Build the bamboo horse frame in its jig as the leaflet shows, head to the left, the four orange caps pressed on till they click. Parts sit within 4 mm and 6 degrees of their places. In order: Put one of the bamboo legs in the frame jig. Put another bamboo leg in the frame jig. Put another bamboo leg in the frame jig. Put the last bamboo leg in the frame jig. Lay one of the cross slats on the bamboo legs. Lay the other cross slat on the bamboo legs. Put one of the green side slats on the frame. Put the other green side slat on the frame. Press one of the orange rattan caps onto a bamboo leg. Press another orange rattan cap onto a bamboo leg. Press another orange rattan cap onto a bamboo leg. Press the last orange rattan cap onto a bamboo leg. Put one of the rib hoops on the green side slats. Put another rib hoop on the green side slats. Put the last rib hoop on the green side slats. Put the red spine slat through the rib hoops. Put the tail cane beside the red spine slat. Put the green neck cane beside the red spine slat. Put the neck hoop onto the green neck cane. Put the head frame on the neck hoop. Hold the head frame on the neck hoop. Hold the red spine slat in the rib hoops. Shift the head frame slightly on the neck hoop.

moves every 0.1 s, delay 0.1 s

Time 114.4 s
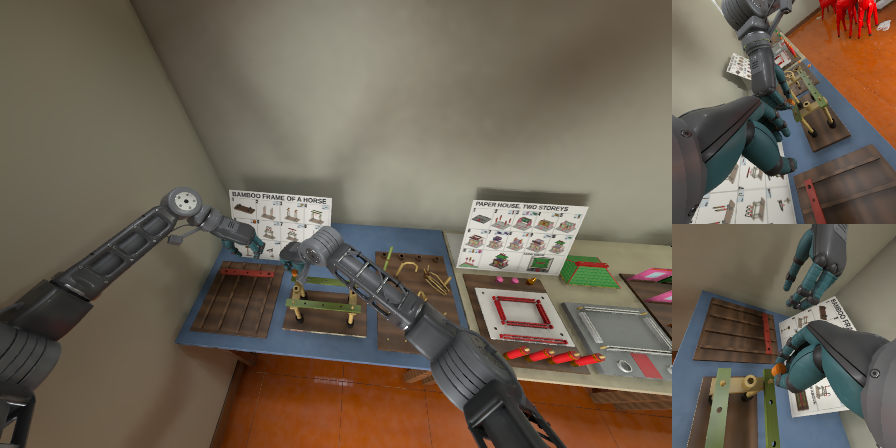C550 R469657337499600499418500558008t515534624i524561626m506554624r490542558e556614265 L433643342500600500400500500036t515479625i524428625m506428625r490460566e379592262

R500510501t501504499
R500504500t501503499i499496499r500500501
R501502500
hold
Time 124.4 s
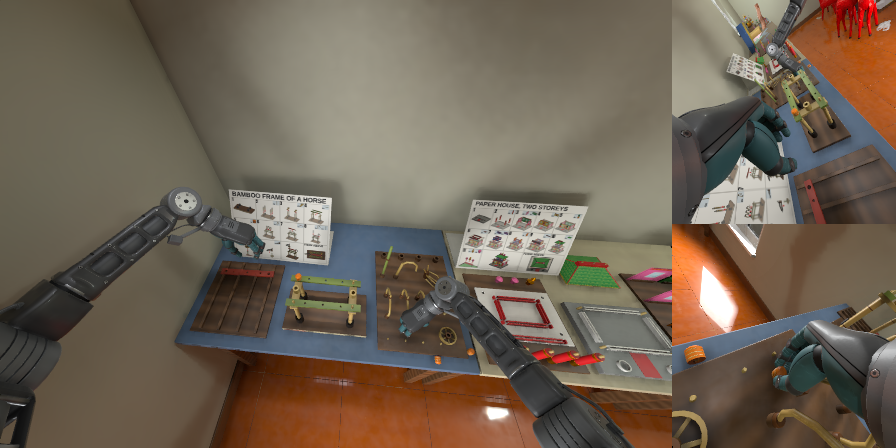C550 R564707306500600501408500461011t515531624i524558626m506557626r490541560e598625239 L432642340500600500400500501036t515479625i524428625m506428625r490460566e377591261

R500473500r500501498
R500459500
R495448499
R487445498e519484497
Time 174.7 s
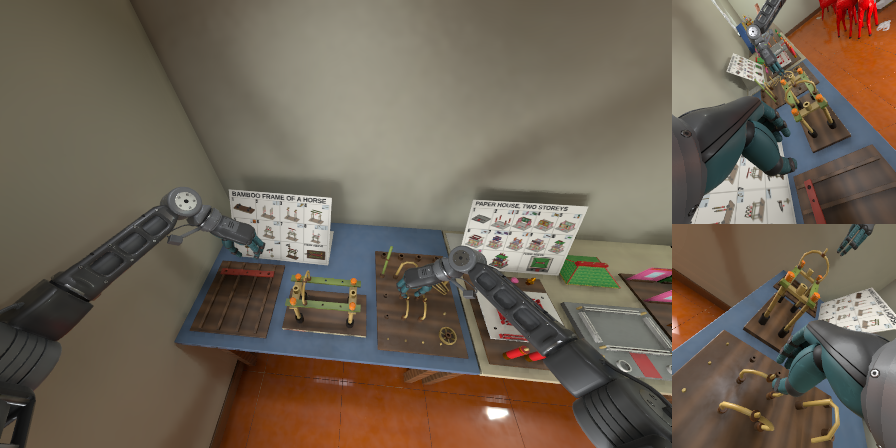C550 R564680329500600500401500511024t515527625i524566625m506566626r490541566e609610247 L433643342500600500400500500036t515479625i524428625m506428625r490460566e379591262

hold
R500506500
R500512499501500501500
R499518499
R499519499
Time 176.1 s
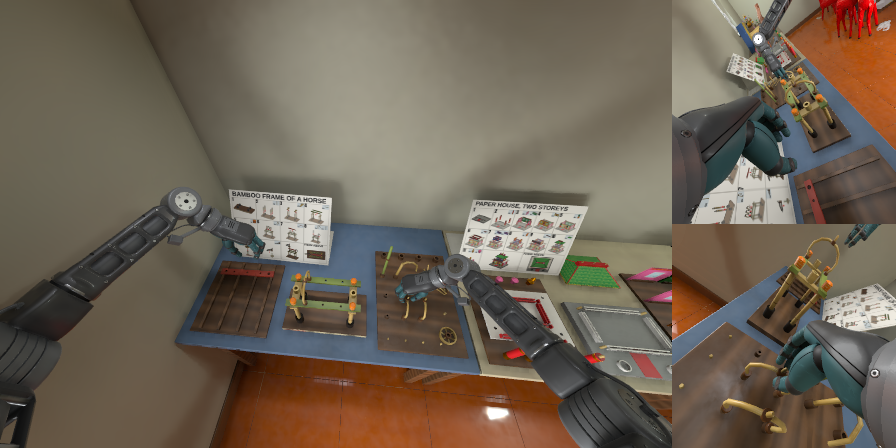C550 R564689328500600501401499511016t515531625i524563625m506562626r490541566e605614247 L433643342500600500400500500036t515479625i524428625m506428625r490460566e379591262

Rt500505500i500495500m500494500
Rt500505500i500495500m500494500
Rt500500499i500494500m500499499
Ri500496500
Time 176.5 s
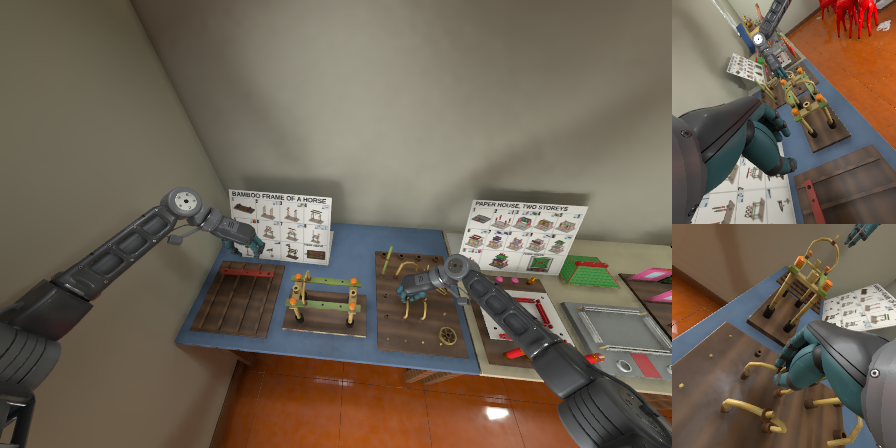C550 R564689328500600501401499511007t515535625i524557626m507557627r490541566e605614247 L433643342500600500400500500036t515479625i524428625m506428625r490460566e379591262

Rt500508498i499498499m500496498
Rt501511498m500495499r500500497
Rt500510498i499500499
Rt500508498i499498499r500500497
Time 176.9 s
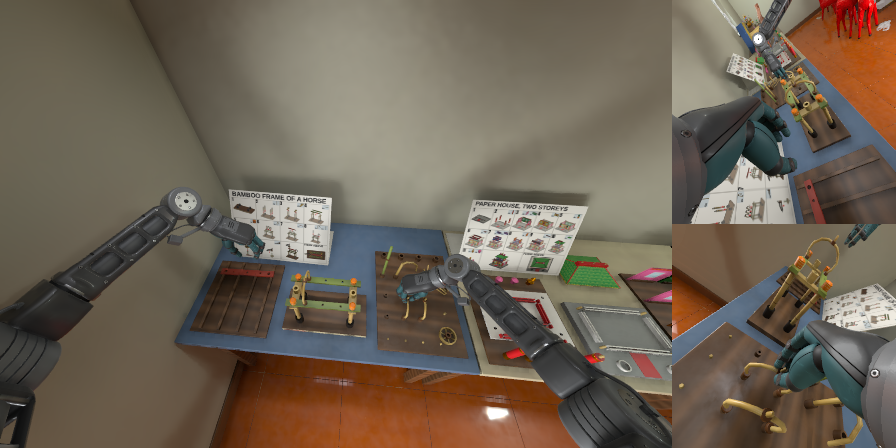C550 R563688326500600501401499511006t515535625i524557626m507557626r490541564e604613245 L432642340500600500400500501036t515479625i524428625m506428625r490460566e377591261

R500496500t500507498m499495498r500501497
R500487500
R500473501
R501460501
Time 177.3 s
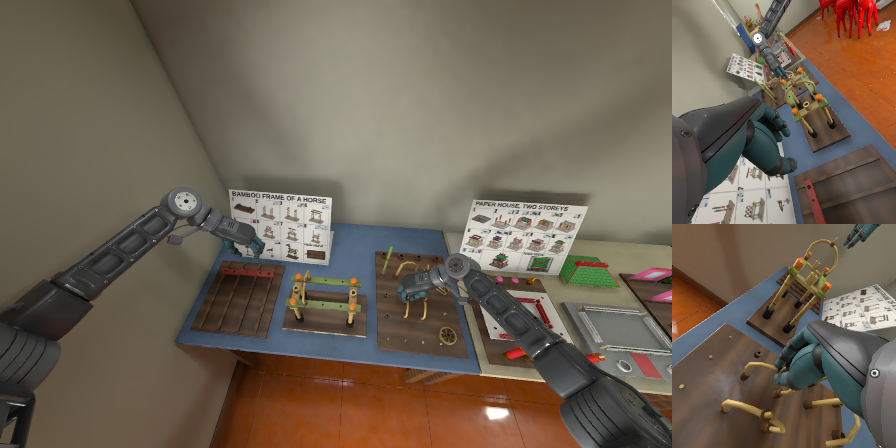C550 R563686326499600501401499511006t515536625i523557626m506557626r490541561e605613244 L432642340500600500400500501036t515479625i524428625m506428625r490460566e377591261

R500450501
R498445500e517478498
R492444500e513477501
R483446499t500508498i500496499r500500499
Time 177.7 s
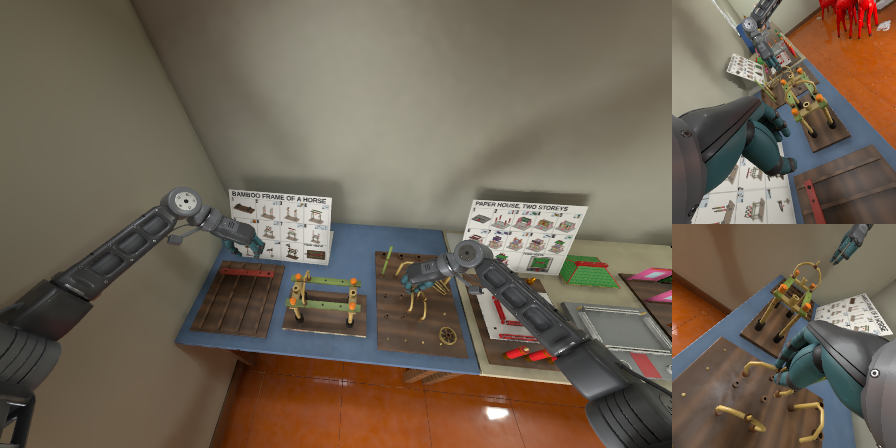C550 R562667326499600501401499511006t515536625i523557626m506557626r490542560e611606243 L432642340500600500400500501036t515479625i524428625m506428625r490460566e377591261

R471451499
R461459498
R453468498
R448476498
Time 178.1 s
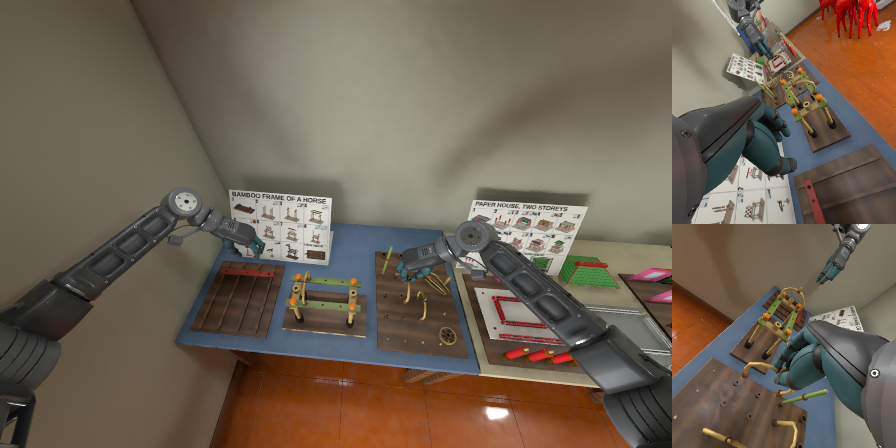C550 R551647328499600501401499511006t515536625i524557626m506557626r490542560e612601249 L433643342500600500400500500036t515479625i524428625m506428625r490460566e379592262

R445482497500500500500e482496519
R444484497t500506498i499498499
R444484497
R443485497
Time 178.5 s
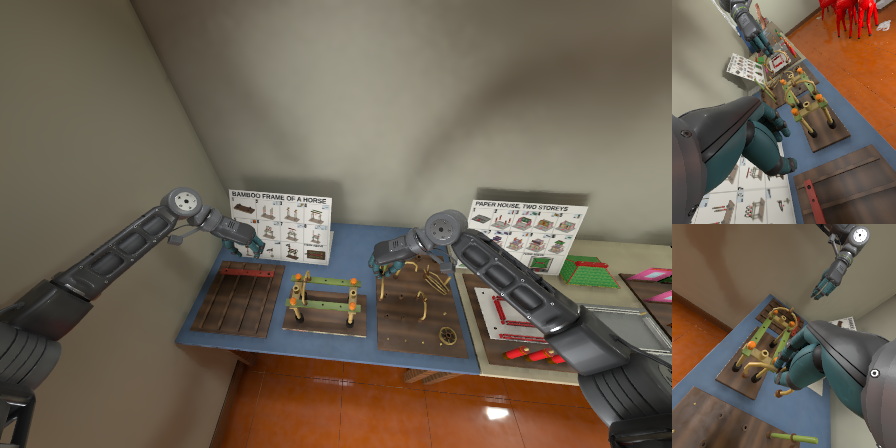C550 R529639327499600500401499511006t515536625i524557626m506557626r490542560e604599257 L433643342500600500400500500036t515479625i524428625m506428625r490460566e379592262

R443485497
R443485497e468494521
R446491497e468494519
R450504498
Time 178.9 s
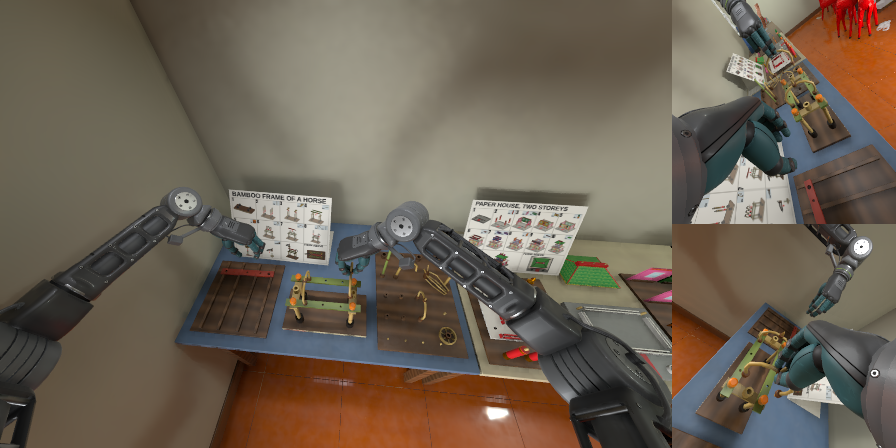C550 R505633326499600500401499510006t515536625i524557625m506557626r490542560e591597266 L433643342500600500400500500036t515479625i524428625m506428625r490460566e379592262

R462517498
R476525498
R491524499t500508498i499497499
R498517500
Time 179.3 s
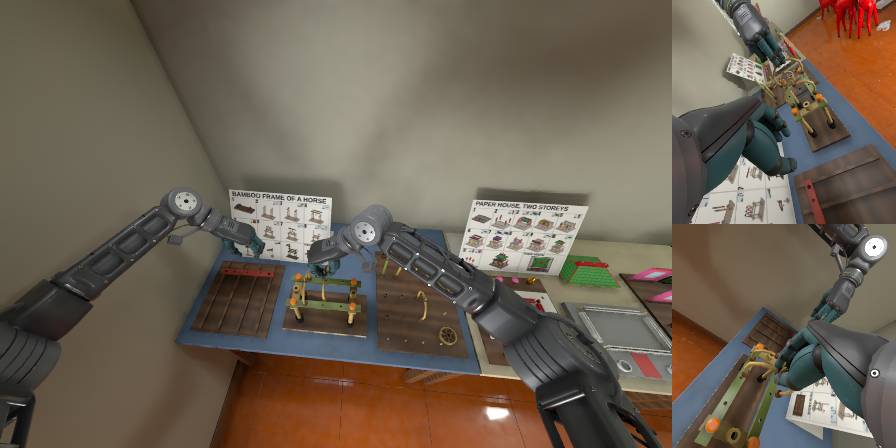C550 R492640325499600500401499510006t515536625i524557625m506557626r490542560e583601268 L433643342500600500400500500036t515479625i524428625m506428625r490460566e379591262

R500509500
R500504500
R500502500i500496499r500500499
hold
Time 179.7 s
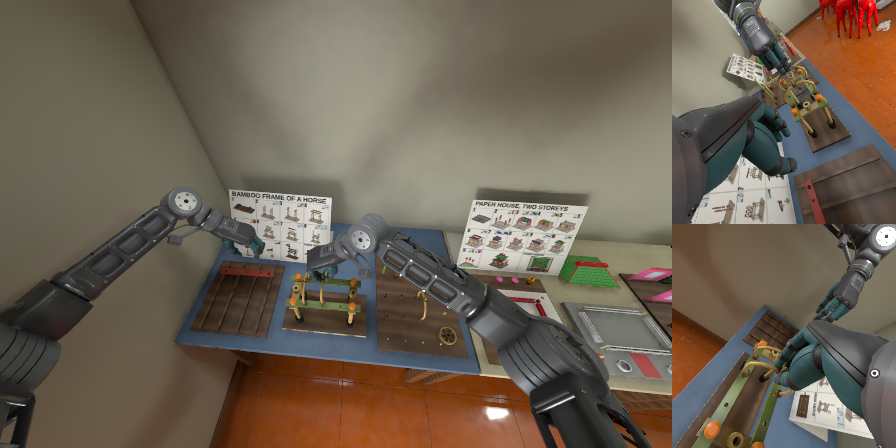C550 R492644325499600500401499510006t515536625i523557625m506557626r490542560e582602267 L433643342500600500400500500036t515479625i524428625m506428625r490460566e379591262

hold
hold
R499500501500499500500
R498501501500498500500t499507498i499498499
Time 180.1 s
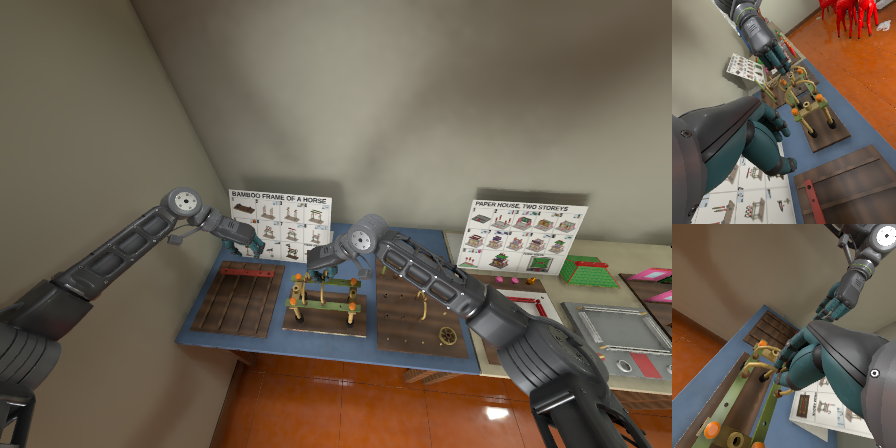C550 R492644325499600500401499510006t515536625i524557626m506557626r490542559e583602267 L433643342500600500400500500036t515479625i524428625m506428625r490460566e379591262

R497502502500497500500r500500501
R498503501
R499503501t500506498
R500504500
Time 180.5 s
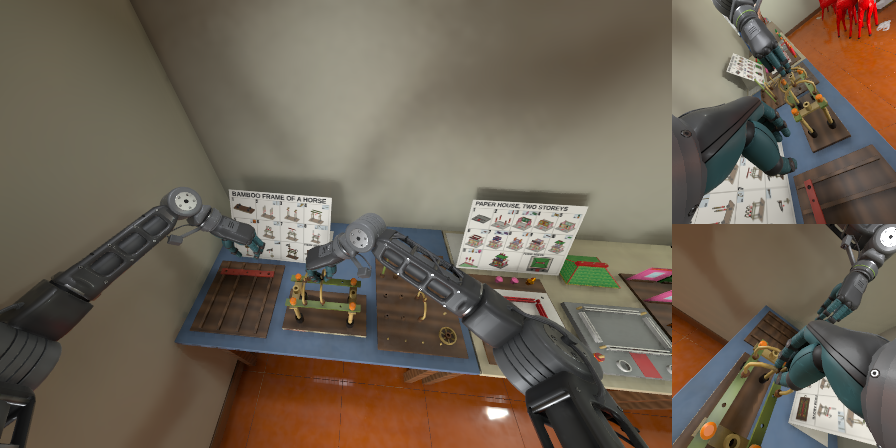C550 R491645326499600500400499507006t515536625i524557625m506557626r490542559e581602268 L433643342500600500400500500036t515479625i524428625m506428625r490460566e379591262

R500504500
R500504500
R500504500
R501504499500500501500
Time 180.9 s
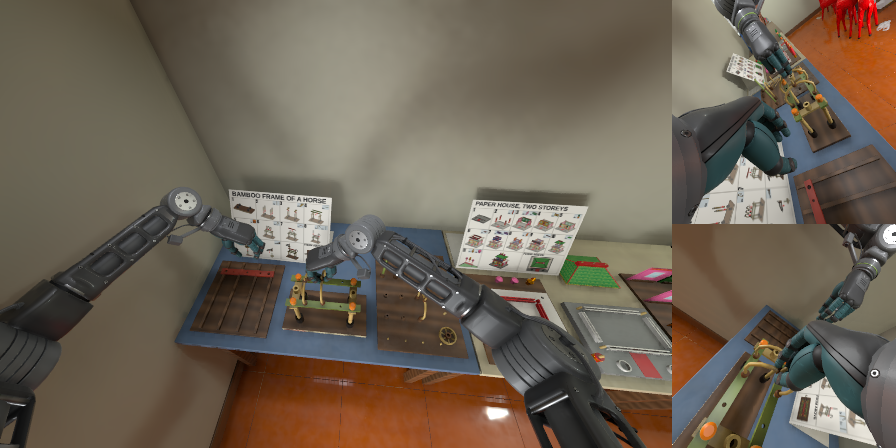C550 R491646326499600500400499507006t515535625i524557625m506557626r490542560e581603267 L433643342500600500400500500036t515479625i524428625m506428625r490460566e379591262

R501504499501500501500
R502505499502500502500t500508498i499497499
R502505498502500502500
R503504498501500502500
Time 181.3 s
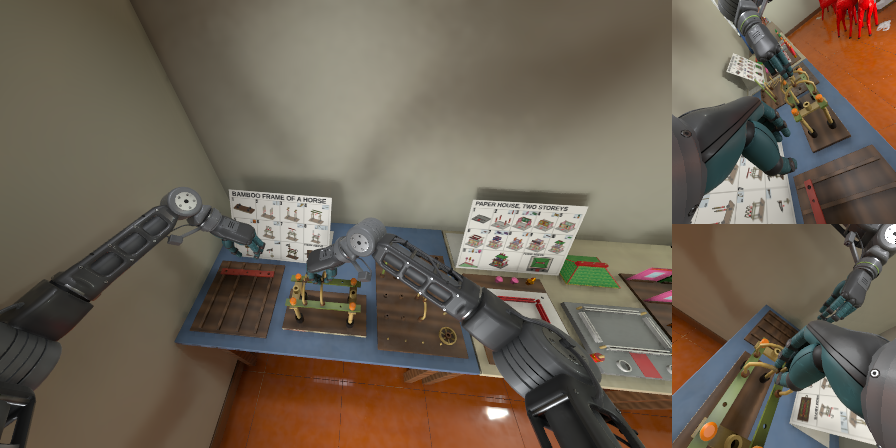C550 R491648326497600502400497507006t515536625i524557625m506557626r490542560e582605266 L433643342500600500400500500036t515479625i524428625m506428625r490460566e379591262

R502503499501500502500r500500499
hold
R501501499
hold
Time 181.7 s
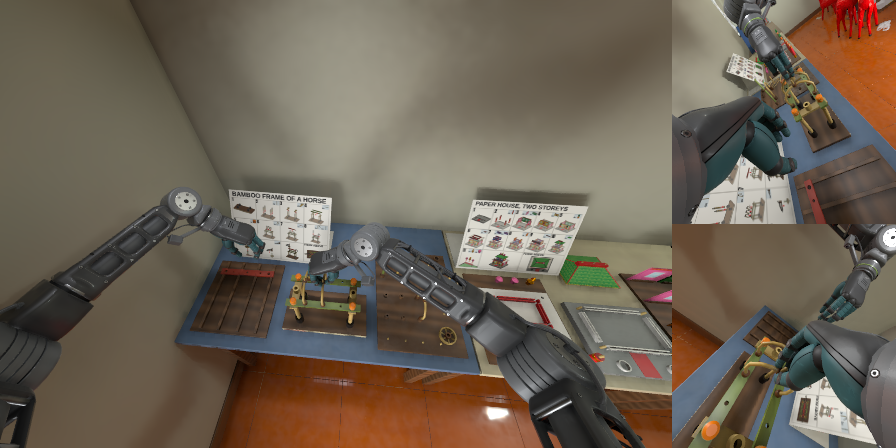C550 R492649325495600503400495507006t515536625i523557625m506557626r490542559e583606265 L433643342500600500400500500036t515479625i524428625m506428625r490460566e379591262

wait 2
Rt500506498m500496498
Rt500502500i500499500m500499500
Rt500499500i500501500m500501500
Rt500497500i500503500m500503500
R500500500t500495500i500506500m500505500
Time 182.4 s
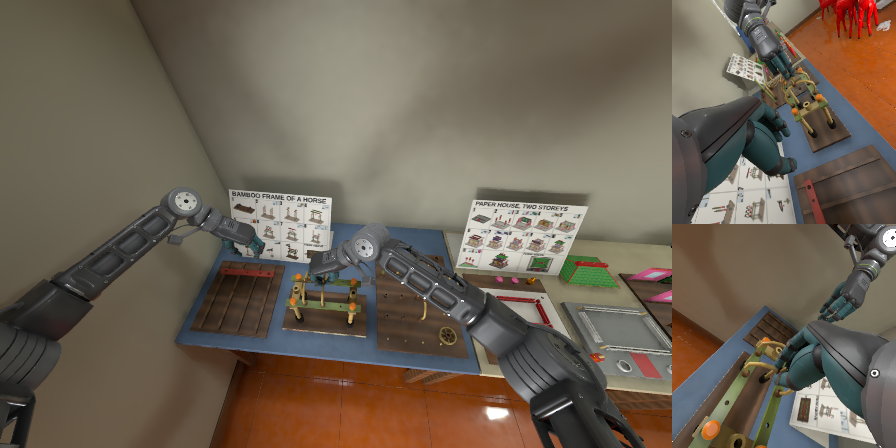C550 R492649325495600503400495507009t515534625i524558625m506558627r490542559e584606265 L433643342500600500400500500036t515479625i524428625m506428625r490460566e379591262

Rt500491499i500511500m500511499r500499503
Rt500493499i500507500m500508499r500499505
Rt500497499m500505499r500499506
hold
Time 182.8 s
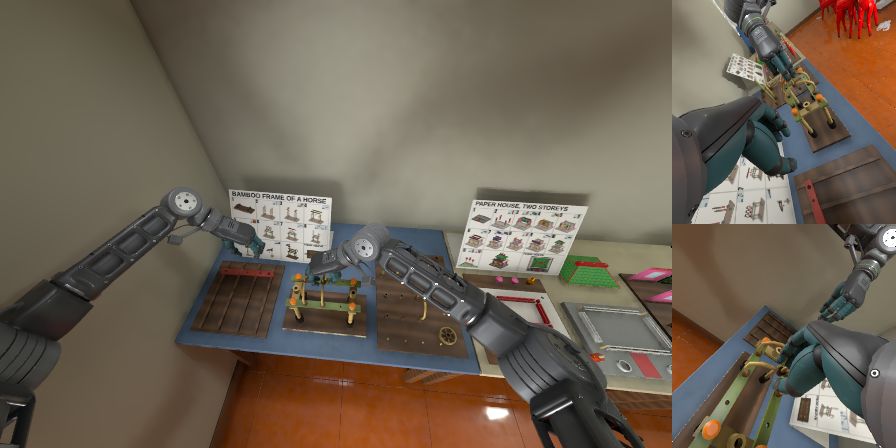C550 R492649325495600503400495507025t515527624i524567625m506567626r490540562e584606265 L433643342500600500400500500036t515479625i524428625m506428625r490460566e379591262

Ri500499500m500499500r500500503
R500498500
R500492500
R501483500
R507472501e509487502
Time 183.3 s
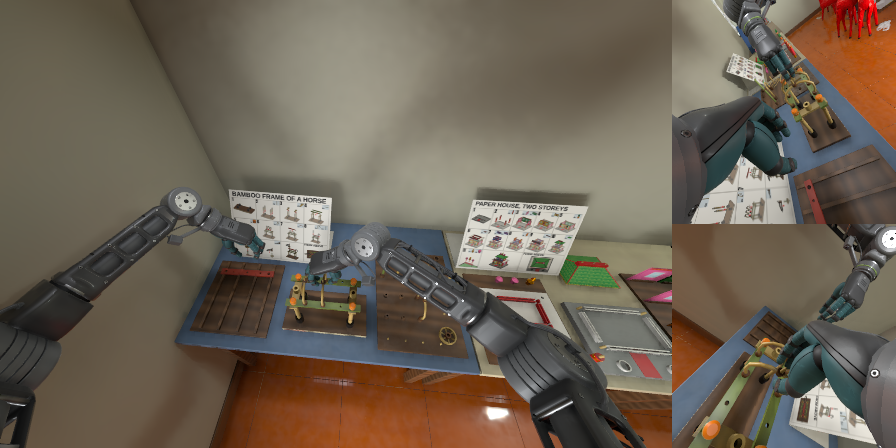C550 R492648325495600503400495507024t515527624i524566625m506566625r490540566e584605265 L433643342500600500400500500036t515479625i524428625m506428625r490460566e379591262

R517469501e515485501
R532485502500501500500e524492493
R544509501
R550524501499501499500
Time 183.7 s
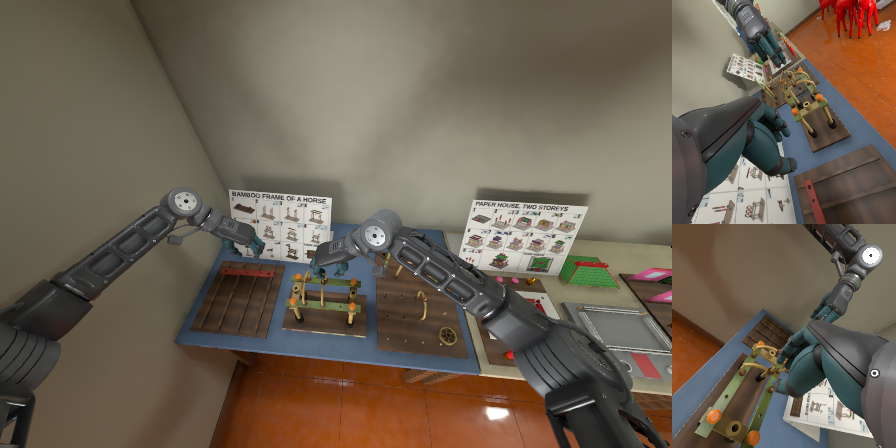C550 R497637324495600503400495508024t515527624i524566625m506566625r490540566e588600263 L432642340500600500400500501036t515479625i524428625m506428625r490460566e377591261

R551527501
R550526502499500499500
R551527502
R551527501499501499500
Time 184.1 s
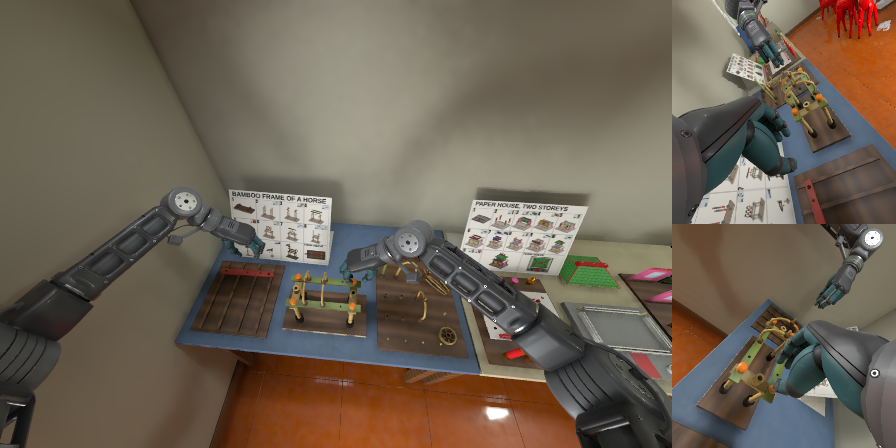C550 R521650326496600503400496509024t515527624i524566625m506566625r490540566e603605255 L433643342500600500400500500036t515479625i524428625m506428625r490460566e379592262

R551527501e520502483
R550526502499501499500
R550527502
R550527502
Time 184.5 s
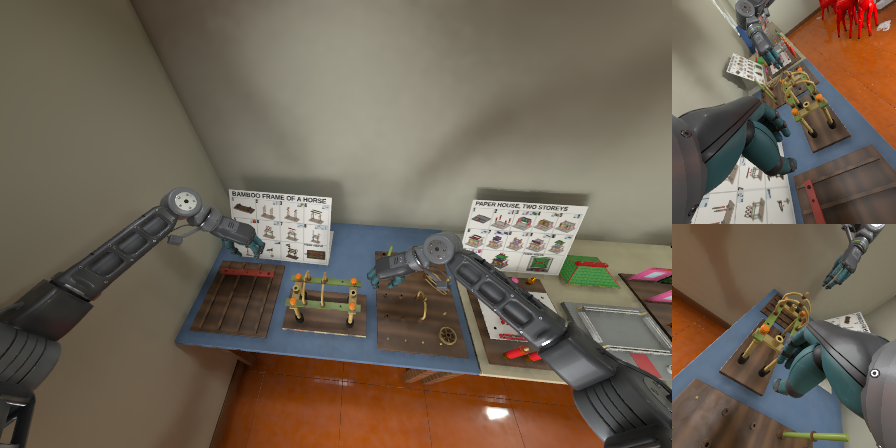C550 R539659326497600502401497510024t515527624i524566625m506566625r490540566e609606250 L433643342500600500400500500036t515479625i524428625m506428625r490460566e379592262

R550527501499501499500
R551527502
R549526502
R545524501499500499500e503500496
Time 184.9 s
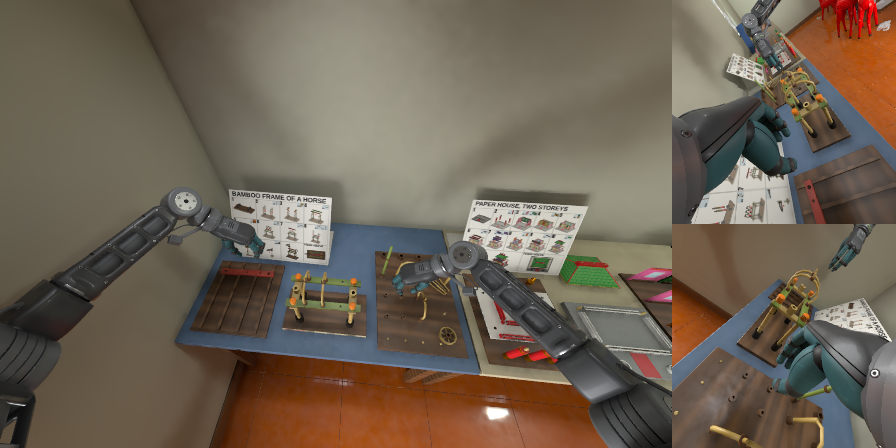C550 R563671327498600501401498511024t515527624i524566625m506566625r490540566e613609244 L433643342500600500400500500036t515479625i524428625m506428625r490460566e379591262

R539521501
R528514502
R518510500
R509505500
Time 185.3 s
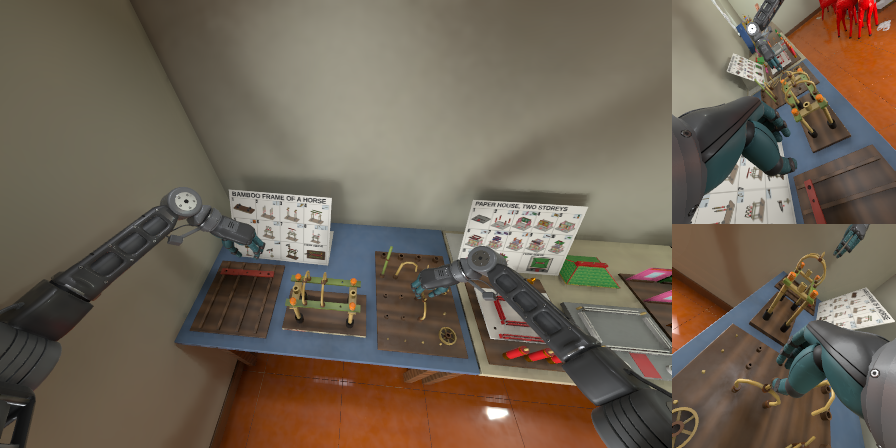C550 R576678327499600500401499511024t515527624i524566625m506566625r490540566e613609243 L433643342500600500400500500036t515479625i524428625m506428625r490460566e379592262

R506503500500501499500
R502501501
hold
hold
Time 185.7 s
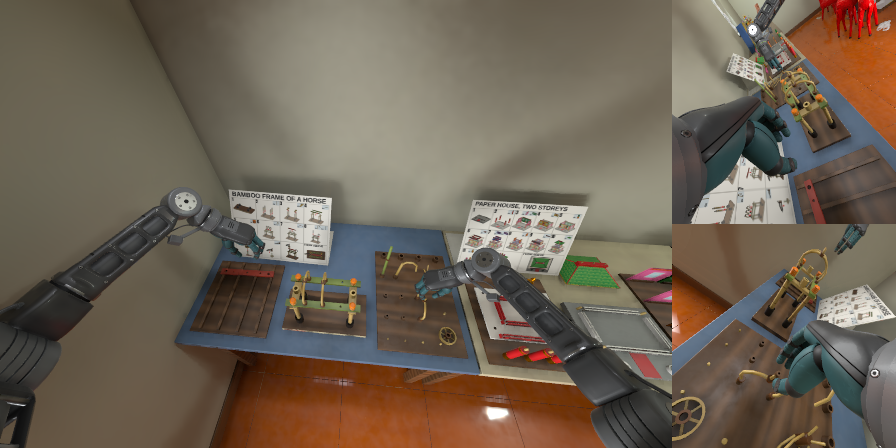C550 R579680327499600500401499512024t515527624i524566625m506566625r490540566e613609243 L433643342500600500400500500036t515479625i524428625m506428625r490460566e379592262

hold
R500505500500499500500
R500511499
R500517499
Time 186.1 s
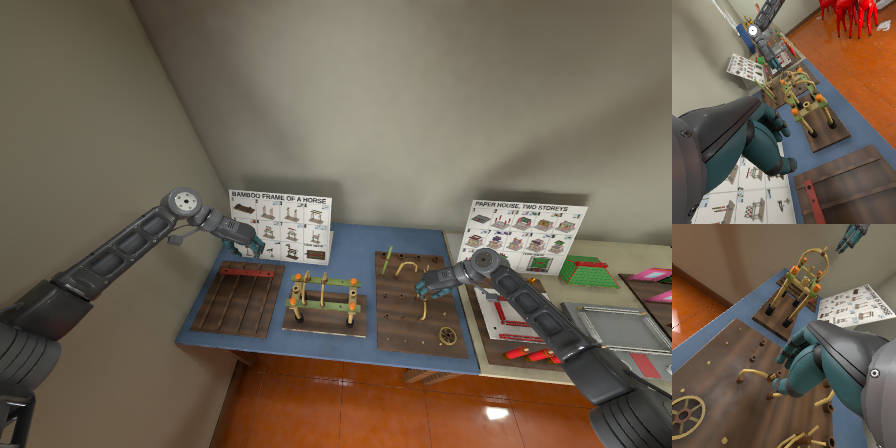C550 R579681327500600500401500511024t515527624i524566625m506566625r490540566e612609243 L433643342500600500400500500036t515479625i524428625m506428625r490460566e379592262

R500519499
R499517500
R499512500
R500506500
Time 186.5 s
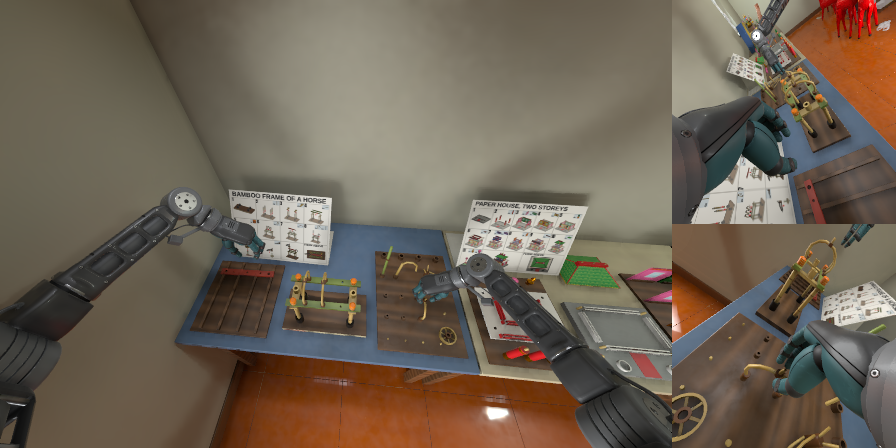C550 R579688327500600500401500511024t515527624i524566625m506566625r490540566e610612244 L433643342500600500400500500036t515479625i524428625m506428625r490460566e379592262

hold
hold
Rt500504500i500495500m500495500
hold
Ri500495500m500495500
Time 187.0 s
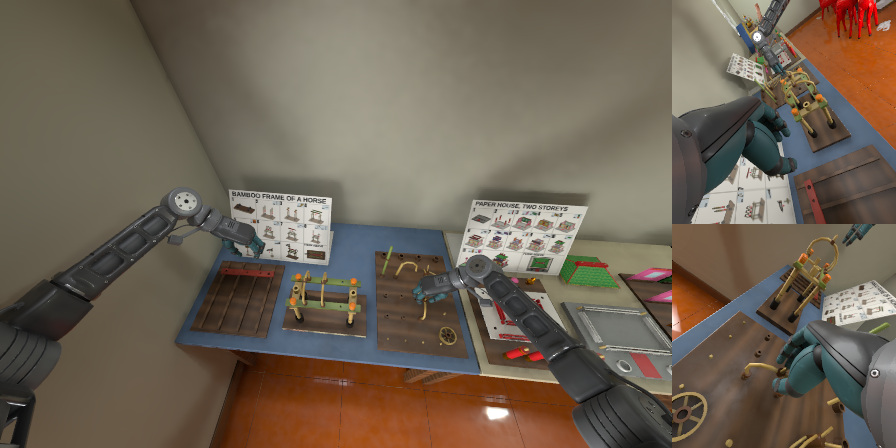C550 R579689327500600500401500511022t515528624i524565625m506565625r490540566e609613244 L433643342500600500400500500036t515479625i524428625m506428625r490460566e379592262

Rt500503500i500494500m500495500
Rt500503500i500495500m500495500
Rt500503501i500494500m500495500
Rt500504501i500494500m500494500
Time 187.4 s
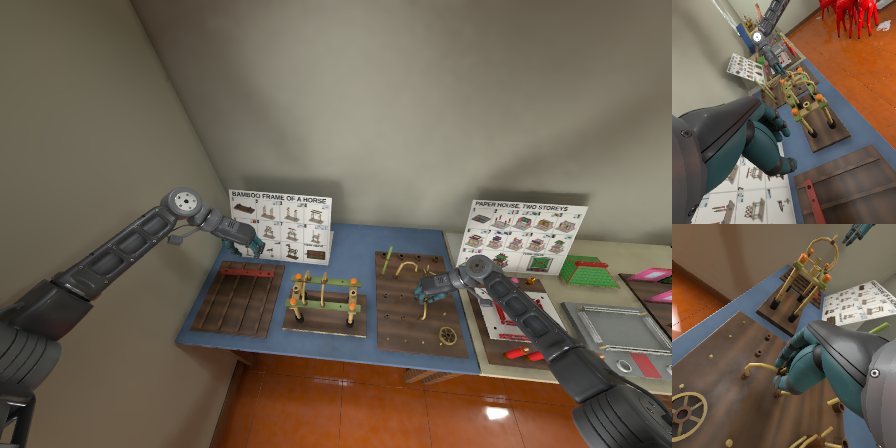C550 R579689327500600500401500511011t515532624i524558626m506559626r490540566e609613244 L433643342500600500400500500036t515479625i524428625m506428625r490460566e379592262

Rt500499500i500494500m500494500
Rt500504499i500498499m500499499
R500501500t501509497i499498498m500498498r500500498
Rr500500497
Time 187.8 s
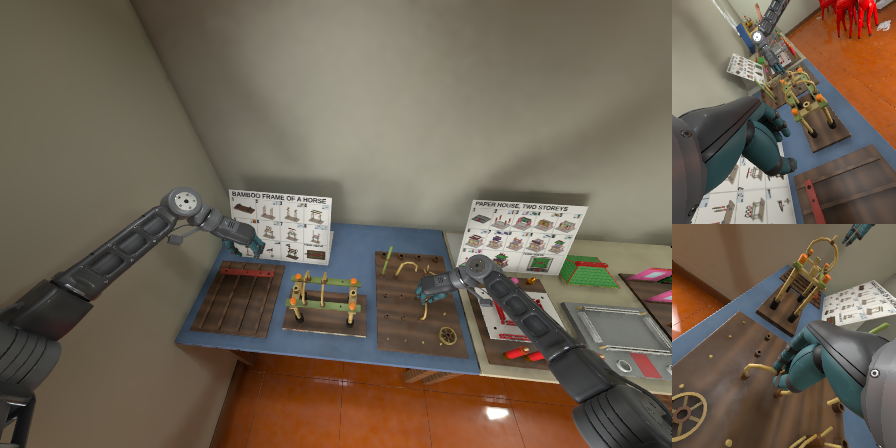C550 R579689327500600500401500511007t515532625i524554626m506555626r490540566e609613244 L433643342500600500400500500036t515479625i524428625m506428625r490460566e379592262

Rt501510498i499496499m500496499
Rm500496498r500500497
Rt500508498m500495498r500500497
Ri499495498
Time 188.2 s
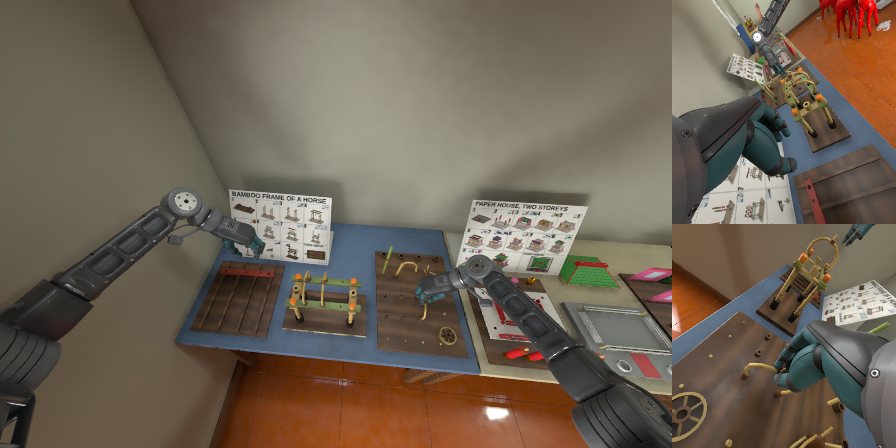C550 R579689327500600500401500511006t515534625i524555626m506555626r490540562e609613245 L433643342500600500400500500036t515479625i524428625m506428625r490460566e379592262

Rr500500497
R500495500
R500487500
R499473501r500501499
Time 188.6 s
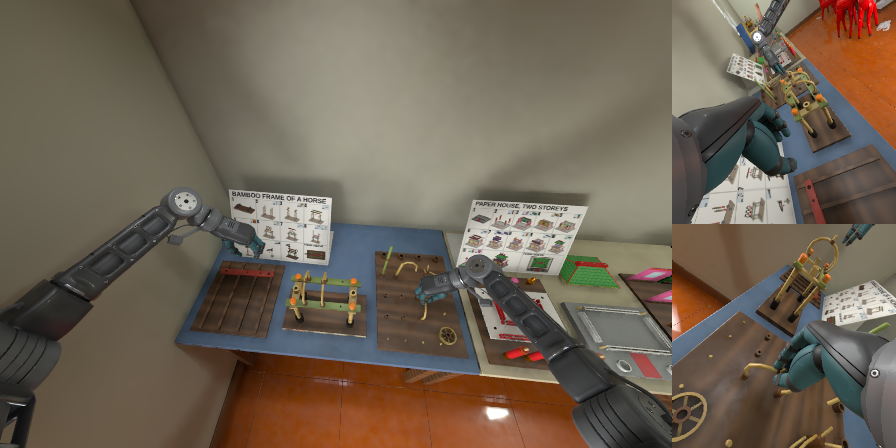C550 R579689327500600500401500511006t515534625i524554626m506555626r490541559e609613244 L433643342500600500400500500036t515479625i524428625m506428625r490460566e379592262

R496459500e516483496
R488451500
R477451499
R464457498
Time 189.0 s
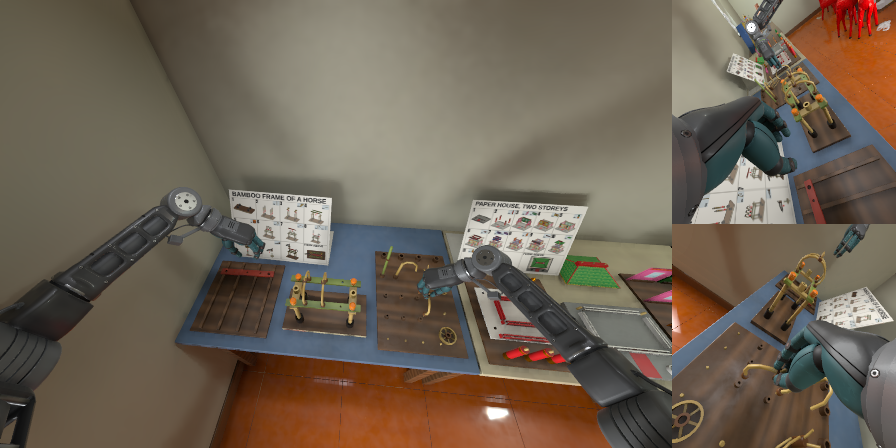C550 R577674327500600501401500511006t515534625i524554626m507555626r490541558e615607243 L433643342500600500400500500036t515479625i524428625m506428625r490460566e379592262

R454464498
R450469498
R448471498e492494513
R448472498e490493515
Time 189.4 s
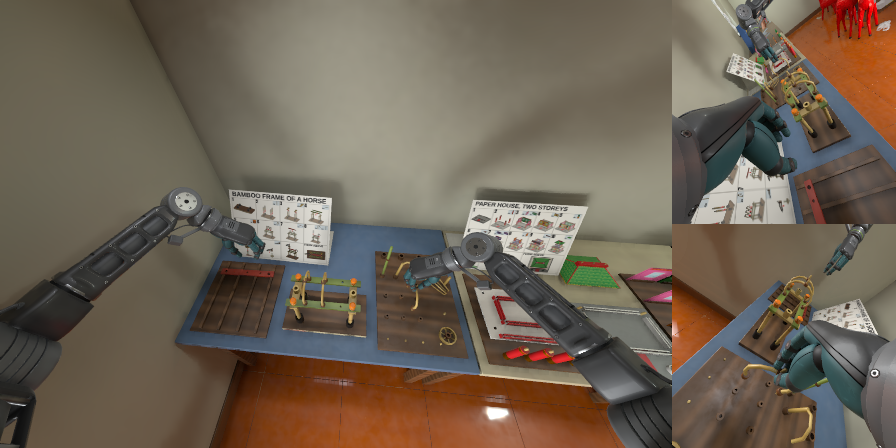C550 R557657326499600500401499511006t515534625i524554626m507555626r490541558e614603246 L433643342500600500400500500036t515479625i524428625m506428625r490460566e379592262

R448472497
R447472497
R447472497
R448472498
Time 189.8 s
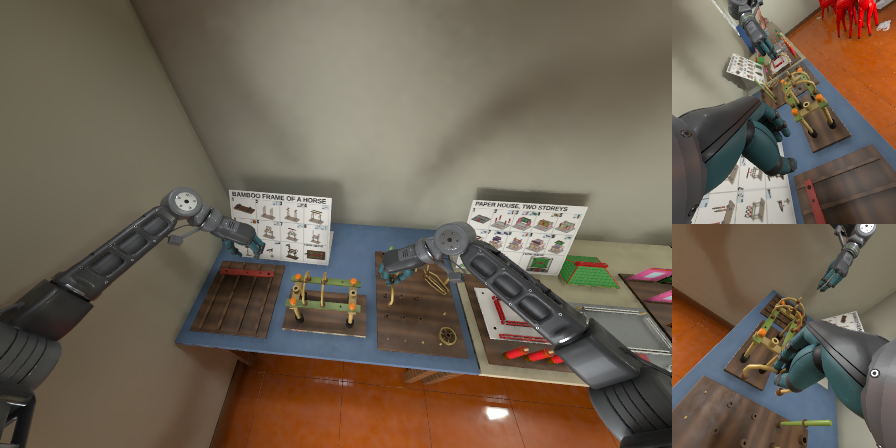C550 R539647325499600500401499511006t515534625i524554625m507555626r490541558e610602251 L433643342500600500400500500036t515479625i524428625m506428625r490460566e379592262

R448472498
R448477497e476492521
R448487497e474494520
R458502498
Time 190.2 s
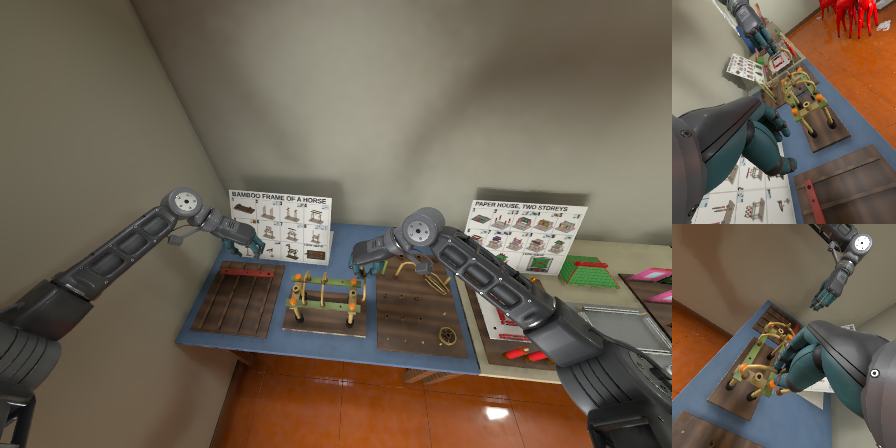C550 R515636324499600500401499511005t515534625i524554625m507555626r490541558e598599262 L433643342500600500400500500036t515479625i524428625m506428625r490460566e379592262

R474517499t502509497r500501500
R489523499
R497519499501500501500
R500510500
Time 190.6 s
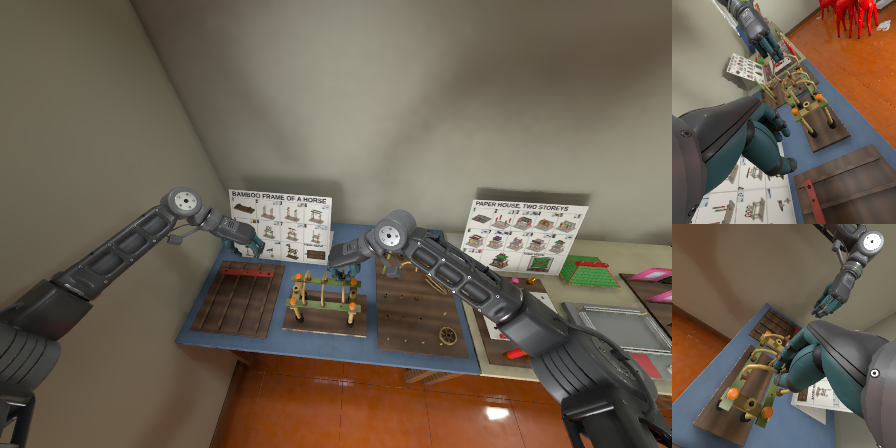C550 R504641322499600499401499511005t516534624i524554626m507555626r490542558e592601261 L432642340500600500400500501036t515479625i524428625m506428625r490460566e377591261

R501505500
hold
R500500500
hold
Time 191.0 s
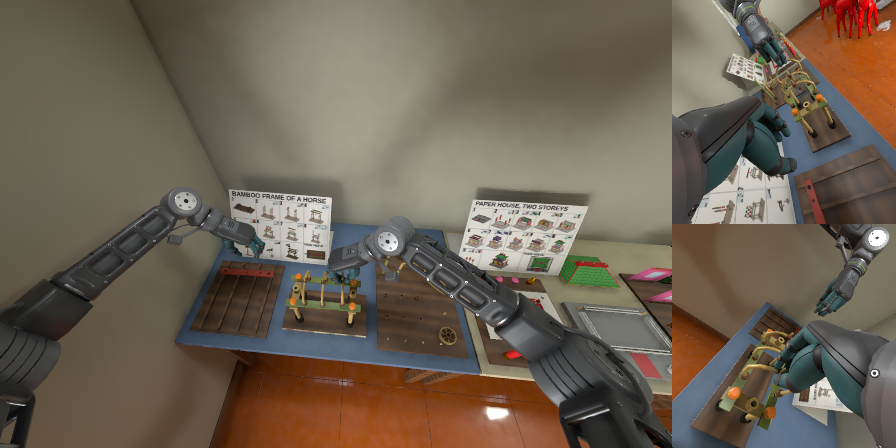C550 R504643322498600500401498511005t516534624i524554626m507555626r490542558e592601260 L432642340500600500400500501036t515479625i524428625m506428625r490460566e377591261

hold
R499501500500501500500
R498502501500503500500
R497503500500504500500
R498504500
R499505500
